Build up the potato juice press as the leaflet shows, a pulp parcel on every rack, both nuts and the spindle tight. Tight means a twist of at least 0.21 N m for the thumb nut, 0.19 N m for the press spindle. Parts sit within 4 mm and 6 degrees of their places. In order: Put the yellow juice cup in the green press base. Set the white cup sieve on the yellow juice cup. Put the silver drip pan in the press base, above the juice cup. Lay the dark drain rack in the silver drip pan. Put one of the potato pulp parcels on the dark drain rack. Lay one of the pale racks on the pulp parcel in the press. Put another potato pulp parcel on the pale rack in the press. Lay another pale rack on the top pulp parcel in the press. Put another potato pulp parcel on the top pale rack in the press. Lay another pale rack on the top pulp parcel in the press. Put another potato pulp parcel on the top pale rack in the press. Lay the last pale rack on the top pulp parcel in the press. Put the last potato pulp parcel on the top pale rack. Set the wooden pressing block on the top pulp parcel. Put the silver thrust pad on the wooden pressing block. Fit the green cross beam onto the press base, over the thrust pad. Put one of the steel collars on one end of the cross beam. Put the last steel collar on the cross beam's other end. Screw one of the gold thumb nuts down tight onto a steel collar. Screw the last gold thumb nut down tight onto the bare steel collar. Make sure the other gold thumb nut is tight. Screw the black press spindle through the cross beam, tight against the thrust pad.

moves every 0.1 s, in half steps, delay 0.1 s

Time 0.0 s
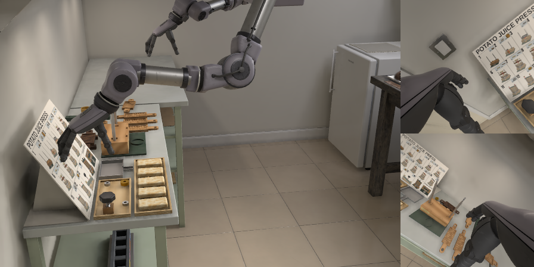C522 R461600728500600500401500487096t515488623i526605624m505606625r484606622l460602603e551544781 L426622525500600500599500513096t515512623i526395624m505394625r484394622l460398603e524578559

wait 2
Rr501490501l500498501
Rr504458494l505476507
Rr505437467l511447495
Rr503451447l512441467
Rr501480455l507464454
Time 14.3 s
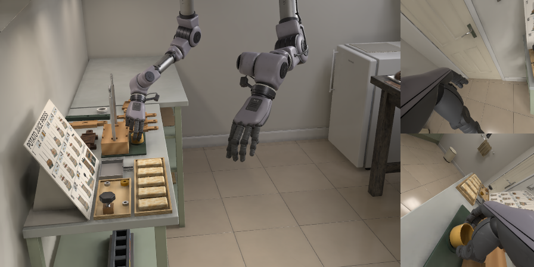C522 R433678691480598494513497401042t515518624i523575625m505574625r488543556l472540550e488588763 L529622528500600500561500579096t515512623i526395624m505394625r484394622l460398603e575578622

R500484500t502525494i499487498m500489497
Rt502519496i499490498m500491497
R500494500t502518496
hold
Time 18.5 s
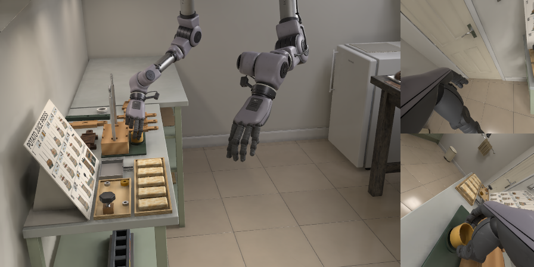C522 R433677691480598495513498401042t515518624i523576626m505575625r488543556l472540550e488588763 L529622528500600500561500579096t515512623i526395624m505394625r484394622l460398603e575578622

R500512500
R500510500t503529493i499486497m500488497
R500510500502500499500t503532491i499485497m500488497
Ri499485497m500488497
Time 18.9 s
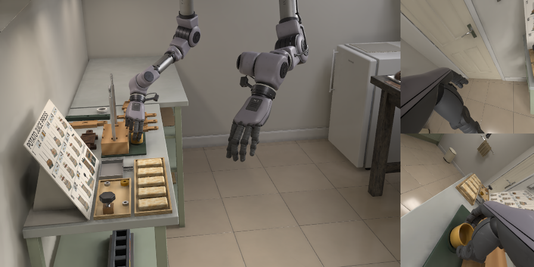C522 R433678691480598494514496401042t515517624i523575625m505574624r488543556l472540550e487588763 L529622528500600500561500579096t515512623i526395624m505394625r484394622l460398603e575578622

R500508500
R500506500i499485497
R500500500t504532491
R500492500
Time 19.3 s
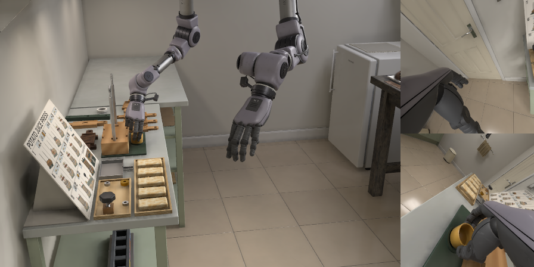C522 R433678691481598494514497401042t515518624i523575625m505574624r488543556l472540550e487588763 L529622528500600500561500579096t515512623i526395624m505394625r484394622l460398603e575578622

R500486500
R500484500t503530492i499485497
R500490500
Rt503529492i499486497
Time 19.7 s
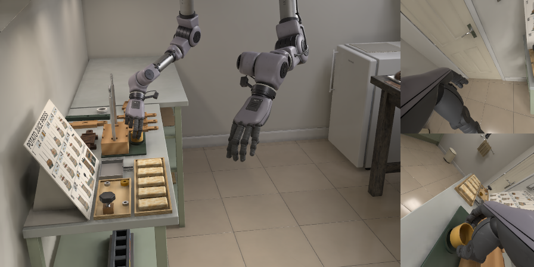C522 R433675691481598495513497401042t515518624i523576625m505574625r488543556l472540550e487588764 L529622528500600500561500579096t515512623i526395624m505394625r484394622l460398603e575578622

Rt503528493i499486497m500488497
Ri499486497
hold
R500504503t503527493
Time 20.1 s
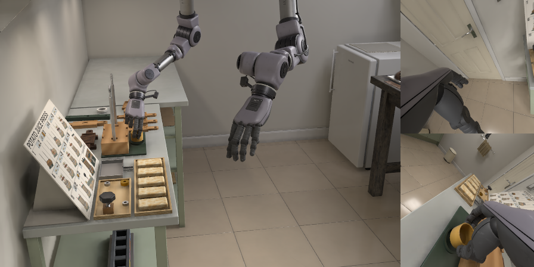C522 R433675691481598495514497401042t515518624i523576625m505575625r488543556l472540550e488587764 L529622528500600500561500579096t515512623i526395624m505394625r484394622l460398603e575578622

R501506504
R501508504
R502510503
R501510502
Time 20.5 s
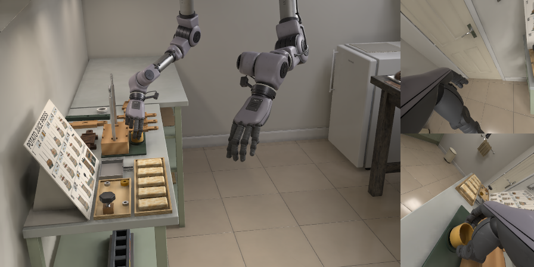C522 R433677691481598495513497401042t515518624i523576625m505575625r488543556l472540550e487587764 L529622528500600500561500579096t515512623i526395624m505394625r484394622l460398603e575578622

R500510500
R500510500
R500510500
R500510500
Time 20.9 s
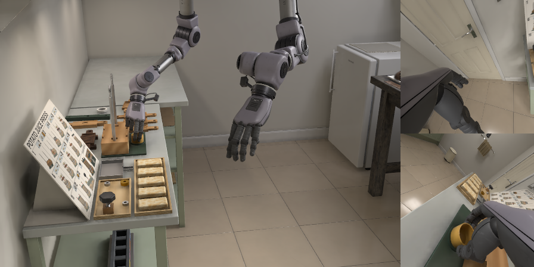C522 R433679692481598495513497401042t515518624i523576625m505575625r488543556l472540550e487588763 L529622528500600500561500579096t515512623i526395624m505394625r484394622l460398603e575578622

R500500500
Rt503528493i499485497m500487496
hold
hold
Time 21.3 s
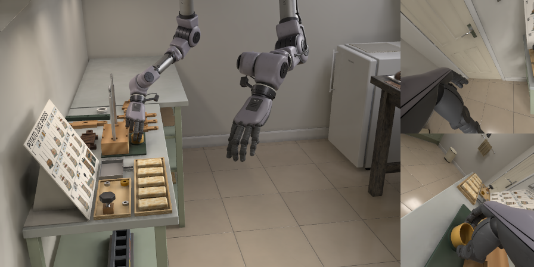C522 R433679692481598495513497401042t515519624i523576625m505575625r488543556l472540550e487588763 L529622528500600500561500579096t515512623i526395624m505394625r484394622l460398603e575578622

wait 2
Rt502526494i499486498m500488497
Rt501512498i500494499m500495499
Rt500499500i500500499m500499500
Ri500501500m500501500
hold
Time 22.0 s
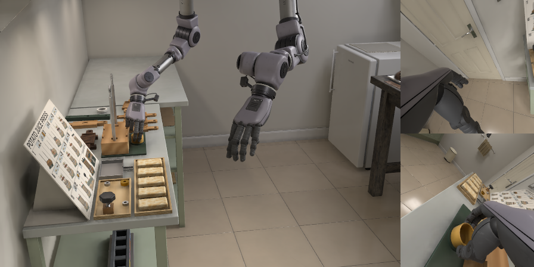C522 R433679692481598495513497401044t515517624i523577625m505575626r488543556l472540550e487588763 L529622528500600500561500579096t515512623i526395624m505394625r484394622l460398603e575578622

Rt501500500i500501500m500501500
Rt500499500i500501500m500502500
Rt500494500i501505500m500505500r500499502l500499501
Rt500492500i501507500m500507500r500499505l500499504
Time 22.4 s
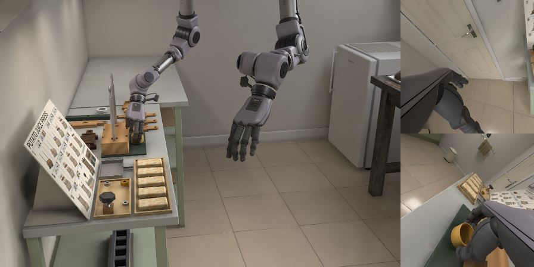C522 R433679692481598495513497401048t515515624i523579625m505578626r488543556l472540550e487588763 L529622528500600500561500579096t515512623i526395624m505394625r484394622l460398603e575578622

Rt500495500i500505500r500499505l501498506
Ri500501500r500499506l500498506
Rr500499505l500499504
Rr500499504l500500503
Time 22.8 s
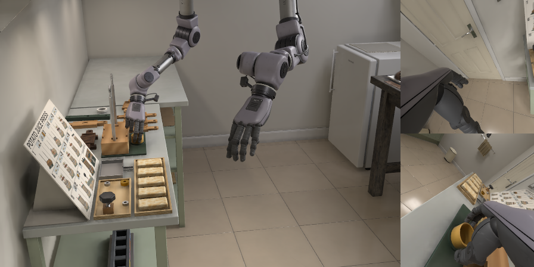C522 R433679692481598495513497401060t515509624i524584625m505584626r489541563l473538557e487588763 L529622528500600500561500579096t515512623i526395624m505394625r484394622l460398603e575578622

R500476500t500498500i500502500m500502500
R500444500
R496432521502494496500
R490438547504482492500
